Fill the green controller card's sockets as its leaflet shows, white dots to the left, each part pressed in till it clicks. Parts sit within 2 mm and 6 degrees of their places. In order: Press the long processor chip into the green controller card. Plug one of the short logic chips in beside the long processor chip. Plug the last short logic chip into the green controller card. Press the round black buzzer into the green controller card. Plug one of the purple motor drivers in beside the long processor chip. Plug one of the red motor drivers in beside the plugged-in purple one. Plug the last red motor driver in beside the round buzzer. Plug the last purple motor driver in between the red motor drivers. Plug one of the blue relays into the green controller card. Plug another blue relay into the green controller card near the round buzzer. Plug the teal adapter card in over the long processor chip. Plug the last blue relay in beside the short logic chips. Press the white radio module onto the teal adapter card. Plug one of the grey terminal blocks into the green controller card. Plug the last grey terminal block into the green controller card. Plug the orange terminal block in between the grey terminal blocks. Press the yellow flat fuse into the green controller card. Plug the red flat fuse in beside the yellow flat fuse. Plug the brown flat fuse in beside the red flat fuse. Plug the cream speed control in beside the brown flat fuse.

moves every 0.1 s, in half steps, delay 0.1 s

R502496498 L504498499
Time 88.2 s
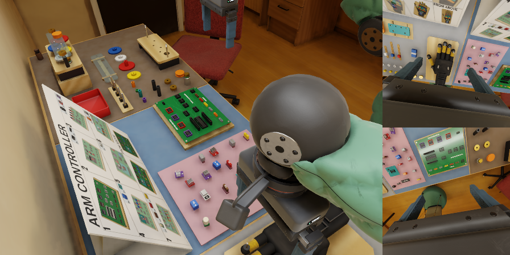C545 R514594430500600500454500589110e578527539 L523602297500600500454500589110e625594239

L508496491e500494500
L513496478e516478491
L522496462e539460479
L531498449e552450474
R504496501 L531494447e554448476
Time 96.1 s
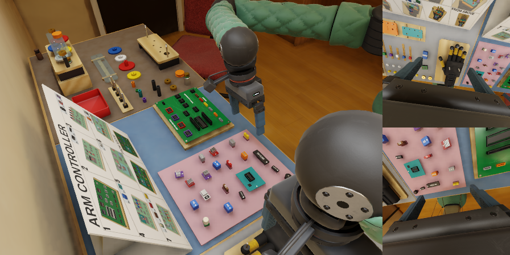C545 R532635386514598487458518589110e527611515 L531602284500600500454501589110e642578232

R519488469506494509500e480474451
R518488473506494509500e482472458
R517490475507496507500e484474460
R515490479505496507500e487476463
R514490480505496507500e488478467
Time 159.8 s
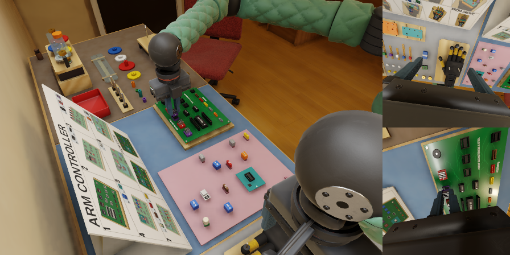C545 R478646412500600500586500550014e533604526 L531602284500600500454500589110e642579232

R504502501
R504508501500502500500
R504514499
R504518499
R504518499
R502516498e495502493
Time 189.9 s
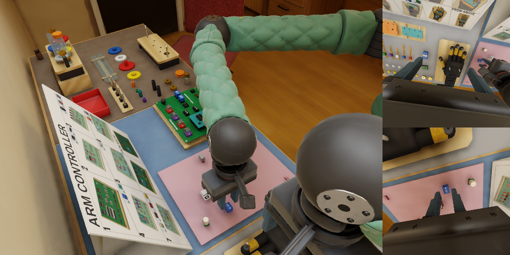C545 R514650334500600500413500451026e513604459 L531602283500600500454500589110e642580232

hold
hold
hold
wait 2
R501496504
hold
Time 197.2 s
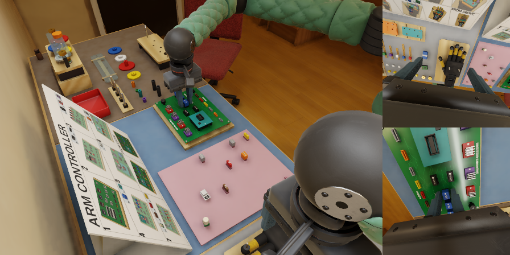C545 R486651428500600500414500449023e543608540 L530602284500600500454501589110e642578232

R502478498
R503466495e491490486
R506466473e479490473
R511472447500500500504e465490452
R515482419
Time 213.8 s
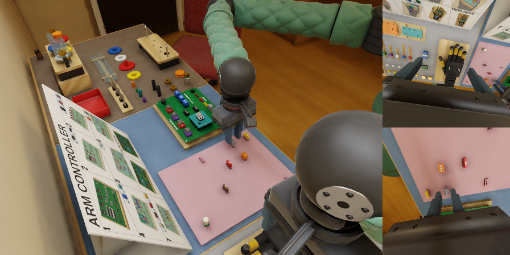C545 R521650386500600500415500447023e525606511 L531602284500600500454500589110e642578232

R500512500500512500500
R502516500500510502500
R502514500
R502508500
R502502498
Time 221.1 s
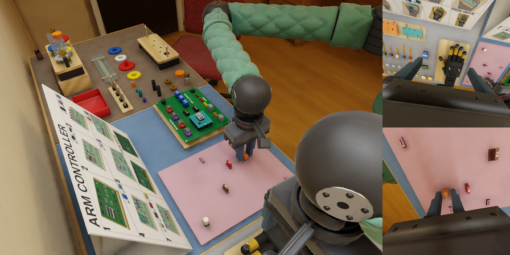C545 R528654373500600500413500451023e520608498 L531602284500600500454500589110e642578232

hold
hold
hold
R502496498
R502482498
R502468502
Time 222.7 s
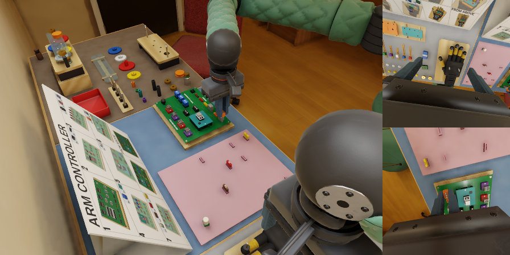C545 R514642406500600500413500450011e534603527 L531602284500600500454500589110e642578232

R480506545
R490510529
R498506512
R502500502
hold
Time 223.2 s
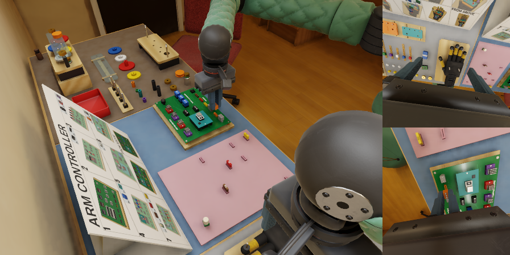C545 R510644415500600500413500450011e540605536 L530602284500600500454500589110e642578232

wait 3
R502496498
hold
hold
R504504499
R505512497
R504516499
R502516498
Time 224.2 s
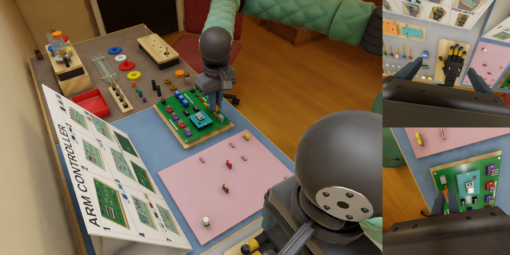C545 R511646414500600500413500450011e540606536 L531602284500600500454500589110e642578232

R502516498
R502518498
R502516498
R504514499498498500500
R504508499
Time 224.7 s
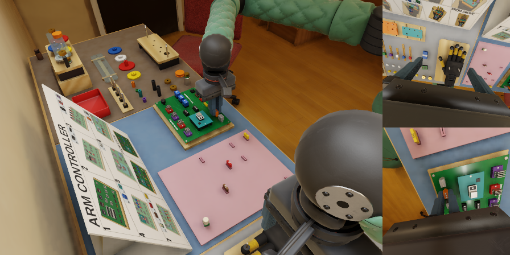C545 R511650415500600500413500450011e540607536 L531602284500600500454500589110e642578232

R504502499500500500500
hold
hold
hold
R503500496500500500515
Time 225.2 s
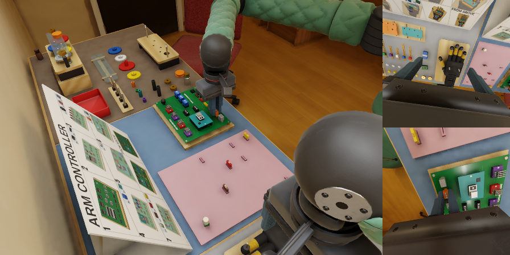C545 R511650415500600500414500450011e540607536 L530602284500600500454500589110e642578232

R503500496500498500509
hold
R504498499500500500500
R504492501
R502480500
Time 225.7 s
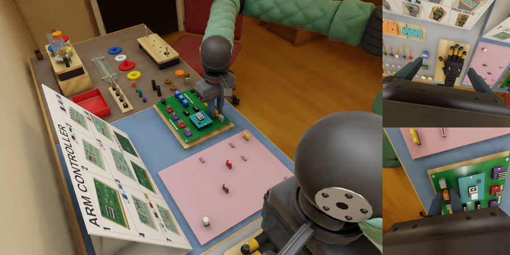C545 R511651414500600500414500450020e540607536 L530602284500600500454500589110e642578232

R505466495
R523464478e483488476
R543472458500500500497e473486462 Le491502504
R564486436500498500507
R575502424
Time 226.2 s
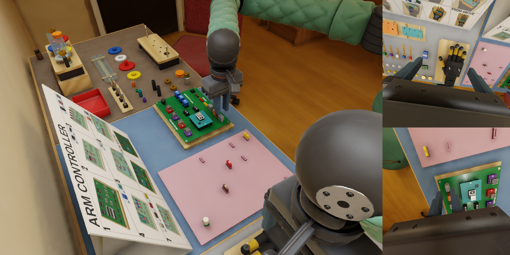C545 R517644409500600500414500450020e538604533 L531602284500600500454501589110e642578231

R575512424
R567522434500498500500
R548524455e473508452
R528522475
R515512489
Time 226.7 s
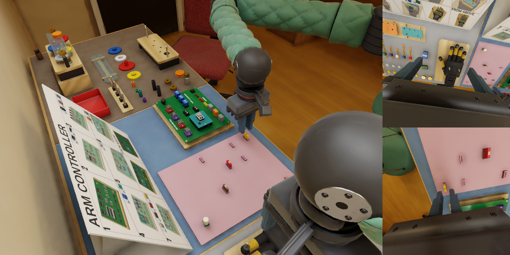C545 R532649393500600500414500448017e529606518 L530602284500600500454500589110e642578232

hold
hold
hold
R500504502500502500500
R499510504500504500500
R500514502
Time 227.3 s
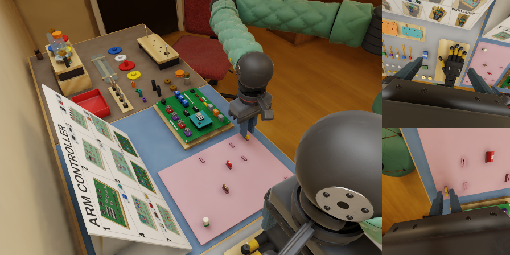C545 R533651392500600500414500449017e528606517 L531602284500600500454500589110e642578232

R500514500
R502510498500500500500
hold
hold
R502496500500500500483
hold
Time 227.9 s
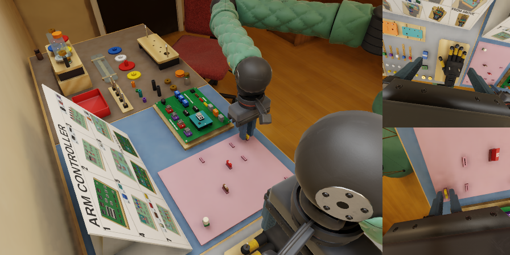C545 R532654392500600500414500450017e528608517 L531602284500600500454500589110e642578232

hold
hold
R502494498
R502482498
R500468502
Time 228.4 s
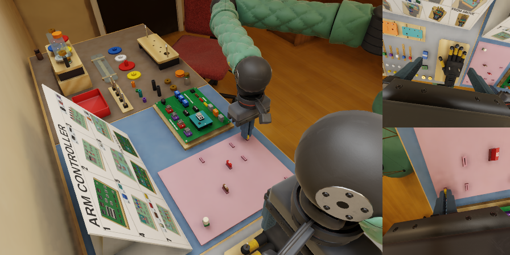C545 R532654392500600500414500450004e528608518 L530602284500600500454500589110e642578232

R491458514
R478454528
R461456549
R447460567e530492551
R439468577e537490559
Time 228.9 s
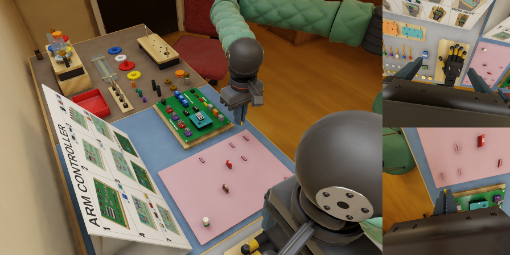C545 R526644400500600500414500450004e531605523 L531602284500600500454500589110e642578232

R437476579
R435484578
R439490575
R447500569
R455508558
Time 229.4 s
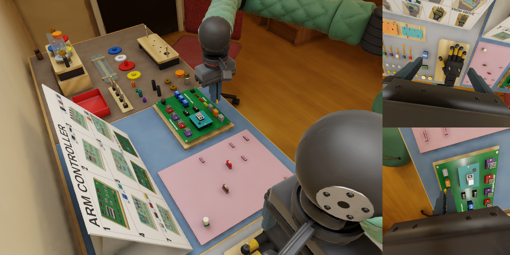C545 R509640420501600500414500450004e542604539 L531602284500600500454500589110e642578232

R470514537
R484516519
R494510507
R500502502
hold
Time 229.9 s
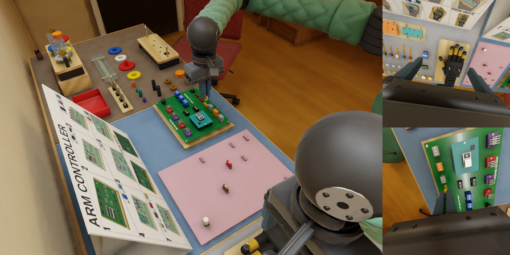C545 R503644428500600500414500450004e547606544 L530602284500600500454500589110e642578232

hold
R504504501
R504512501e495498493
R502518498
R502516498
R502518498
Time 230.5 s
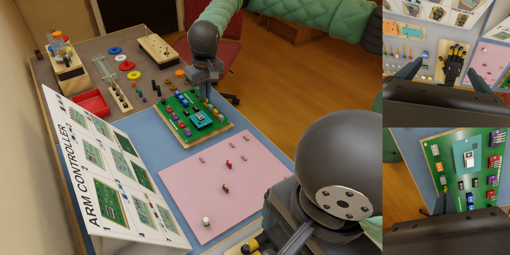C545 R503647428500600500414500450004e547606545 L531602284500600500454500589110e642578232

R502518500
R502518498
R502516498
R503510496
R501504496
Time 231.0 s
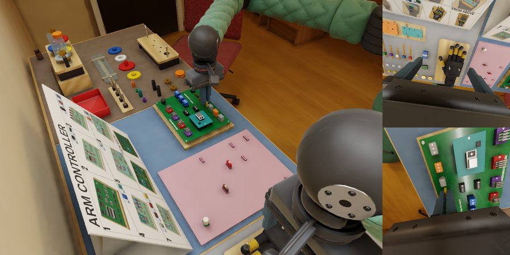C545 R503650428500600500414500450004e547607545 L531601284500600500454500589110e642578232

hold
hold
hold
hold
R503504496500500500514
R503504496500500500509
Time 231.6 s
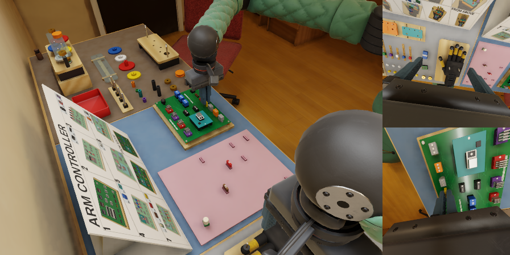C545 R503650428501600500414501450004e547607545 L531602284500600500454500589110e642578232

hold
R502498498498500502500
hold
hold
R502492500
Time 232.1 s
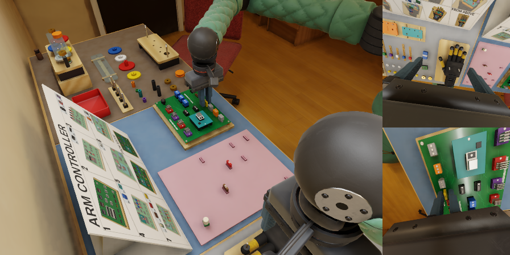C545 R503651427500600500414500450013e547607545 L530602284500600500454500589110e642578231

R502480498
R503466495
R509460475
R514462450500498500503
R521472421
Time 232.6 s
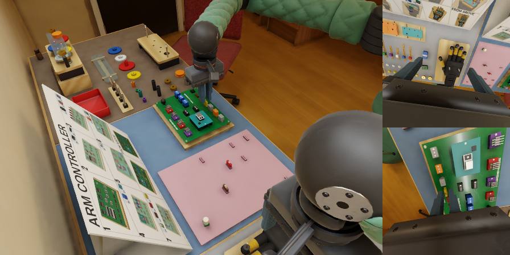C545 R504645425500600499414500450013e544605541 L531602284500600500454501589110e642578231

R525482401e438492416 Le489508504
R526490393e436494405
R529492392e439496402
R528500395500498500500e445500403
R528504392e446500395
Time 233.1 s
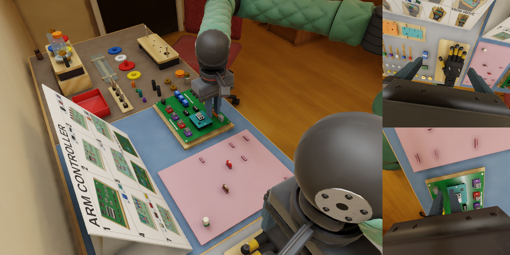C545 R509642402500600500414500449016e532604524 L530602284500600500454500589110e642578231

R526510395
R528514395
R526520405
R522526421
R515526448500498500500
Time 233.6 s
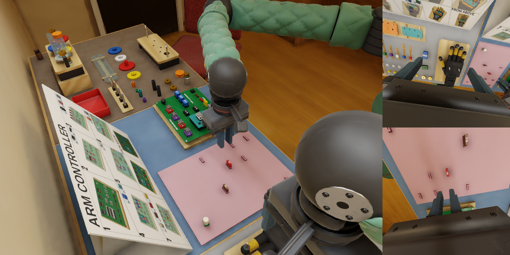C545 R515645375500600500414500448016e521604499 L530602284500600500454500589110e642578232

R511522468e487512463
R504512489e493508482
Re498502489
R502500500
hold
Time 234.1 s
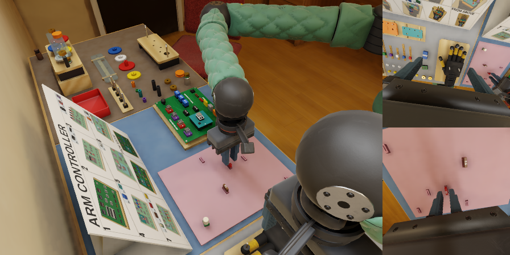C545 R517651367501600500415501447016e518606492 L531602284500600500454500589110e642578232

hold
R502502500500504502500
R502510500500508502500
R502514500500506500500
R502516500
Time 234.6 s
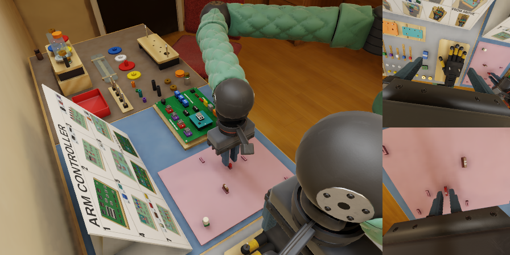C545 R517652367500600500413500450016e518606492 L531602284500600500454500589110e642578232

R502510500
hold
hold
R502496500500500500484
hold
hold
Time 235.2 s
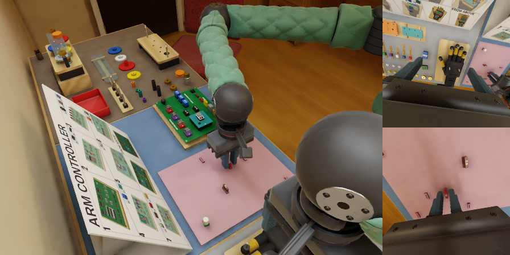C545 R517654367500600500413500451016e518608492 L531602284500600500454500589110e642578232

hold
hold
hold
R502490500
R502476500
R498460510
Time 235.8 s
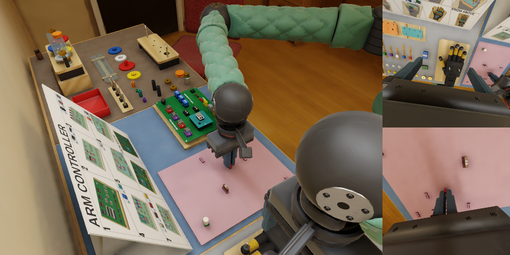C545 R517653367501600500413501451004e518607492 L531602284500600500454500589110e642578232

R494454527
R489456553
R484462578
R479466594e529492577
R475470601e534494583
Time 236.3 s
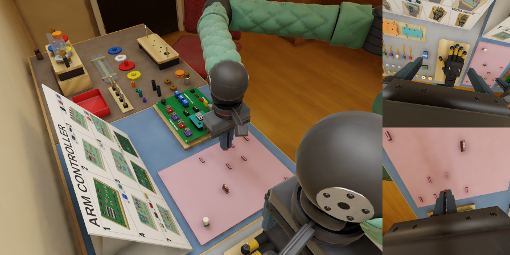C545 R515644377500600500413500451004e521604501 L531602284500600500454500589110e642578232

R475476601e538500585
R477484601e540504582
R477488603e544506583
R477492601e544506572
R475494603e548504573
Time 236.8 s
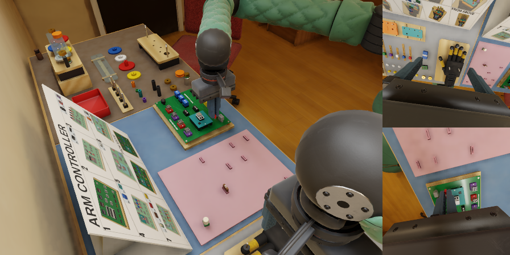C545 R508639403500600499413500450004e533603525 L531602284500600500454500589110e642578231

R475500603500498500500
R477504593
R479510579
R483516562
R490520539
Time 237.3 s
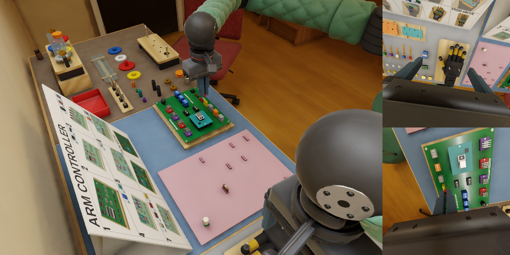C545 R501641430501600499414500450004e548605546 L531602284500600500454500589110e642578231

R496516520
hold
hold
hold
R504510499
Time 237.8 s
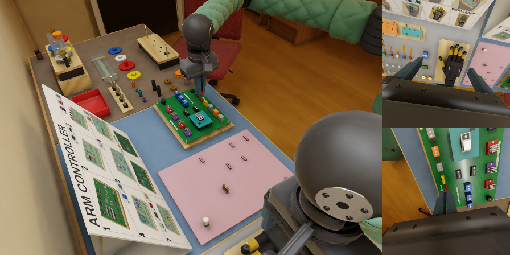C545 R500644434501600500414500450004e550606548 L530602284500600500454500589110e642578232

R504524499
R504530499
R502522498
R502516498
R502514498
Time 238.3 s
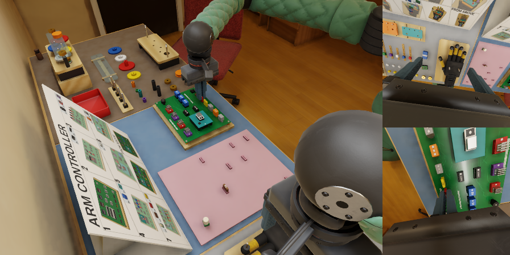C545 R500650434501600500414500450004e550607549 L530602284500600500454500589110e642578232

R502510498
R502504498
hold
hold
hold
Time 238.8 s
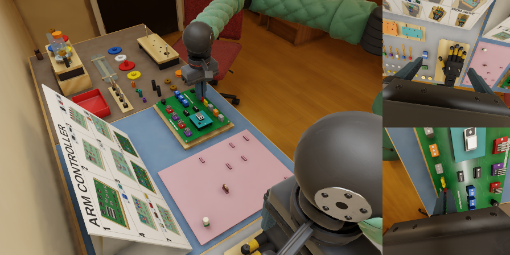C545 R500650434501600500414500450004e550608548 L530602284500600500454500589110e641578232

R502504498500500502514
R502504498500500500509
Re491498492
hold
hold
hold
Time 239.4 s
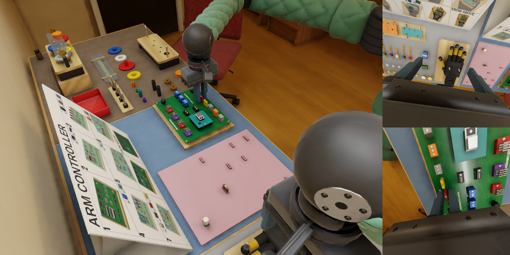C545 R499651434501600500414501450013e550607548 L530602284500600500454500589110e642578231

R502492498
R502480498
R503468496
R505462476
R511462449500500500503
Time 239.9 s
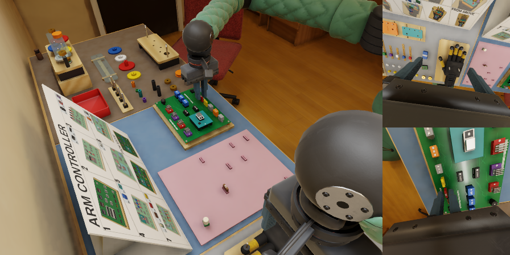C545 R500647433501600500414500450013e549606547 L530602284500600500454500589110e642578231

R515470419e444492433
R519476398e435490419
R521484390e433492409
R521488388
R521494390500498500500
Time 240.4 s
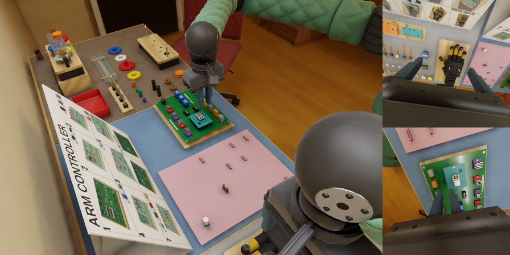C545 R503641413501600500414500450016e537604532 L530602284500600500454500589110e642578231

R520496392
R521500390
R521502390500500502500e451498390
R521506388e456498389
R521508390e461506392
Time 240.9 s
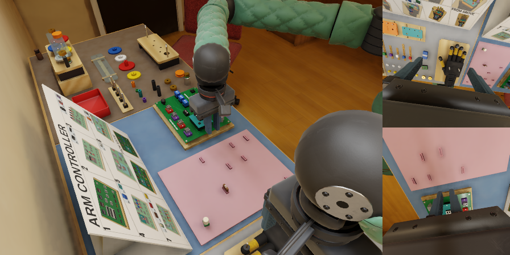C545 R508642381500600500414500449016e522603502 L530602284500600500454500589110e642578232

R521514390e466508389
R520518392
R518520402
R515522419
R511522445
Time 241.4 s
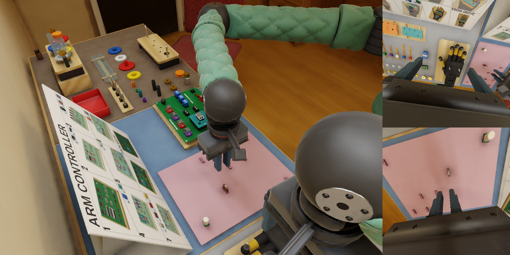C545 R512647354500600500414500449016e515605477 L530602283500600500454500589110e642578232

R507520467
R503510486
hold
hold
hold
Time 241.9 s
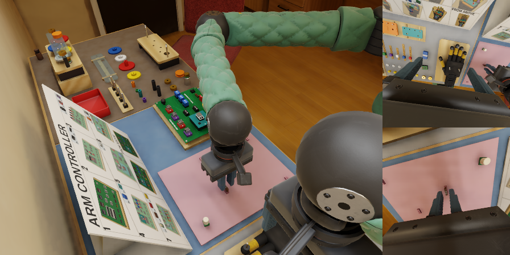C545 R513650347500600500414500449016e514606473 L531602283500600500454500589110e642578232

hold
R502498502
R501498504
hold
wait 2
R502504500
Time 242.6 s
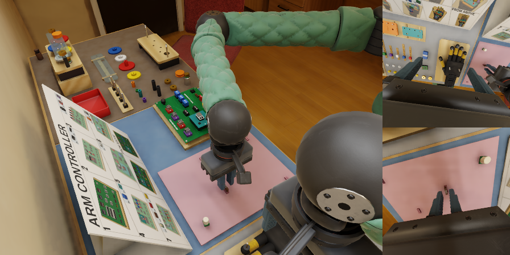C545 R513651348500600500414500449016e514606473 L531602283500600500454500589110e642578232

R502510498500502500500
R502516500
R502514500500502500500
R502510502
R502502500e498500491
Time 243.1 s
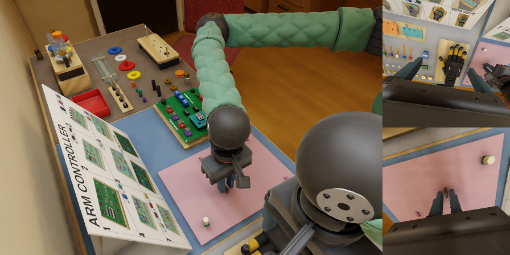C545 R513654348500600500413500450016e514608473 L531602283500600500454500589110e642578232

Re500502492
hold
hold
R502498500500500500484
hold
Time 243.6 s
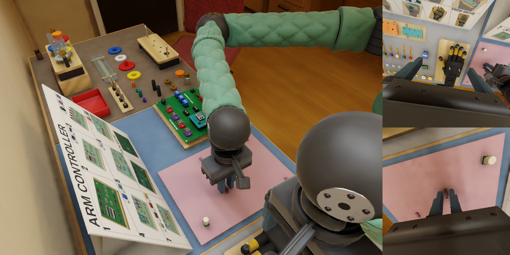C545 R513654348500600500413500450016e514608473 L531602283500600500454500589110e642578232

hold
hold
R502494502
R502482502
R501468504
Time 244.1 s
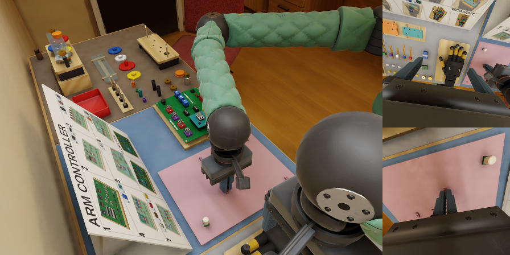C545 R513654348500600500413500450004e514608473 L531602283500600500454500589110e642578232

R498460522
R493458543
R487460573e510490559
R485466593e516488579
R483474605e522494592
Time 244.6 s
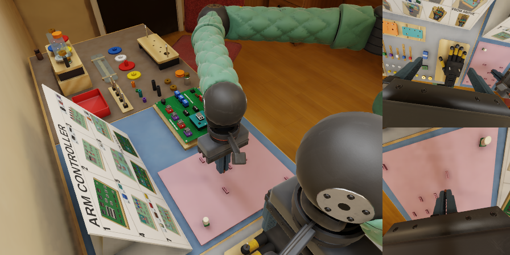C545 R511645359500600500413500450004e516604481 L531602283500600500454500589110e642578232

R482480607e525500587
R482480607
R482484607
R482484605
R482486605
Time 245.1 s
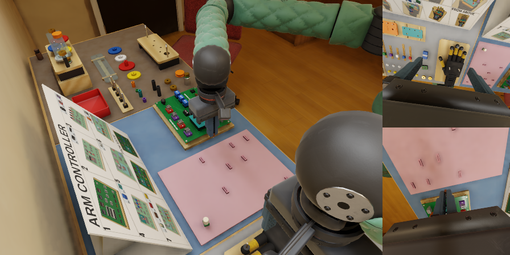C545 R506640386500600500413500450004e524603507 L531602284500600500454500589110e642578232

R482490605e541502580
R482494605e545504581
R483496603e546504575
R483500601e547510571
R483500603e549506567
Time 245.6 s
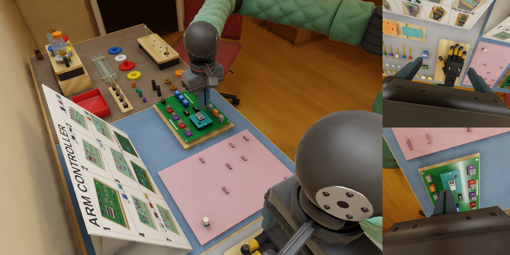C545 R501639414500600500413500450004e536603531 L531602284500600500454500589110e642578231

R483504603500498500500
R485510591
R486512577
R491516553
R495516532
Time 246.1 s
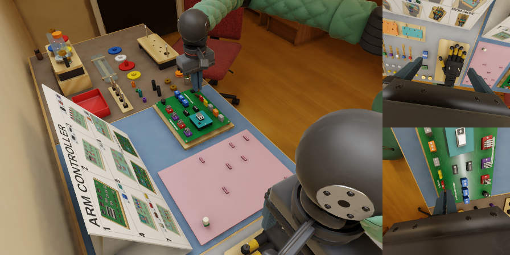C545 R496643438501600499414500449004e552606550 L531602284500600500454500589110e642578231

R500510512
R501502504
hold
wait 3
R503496496
hold
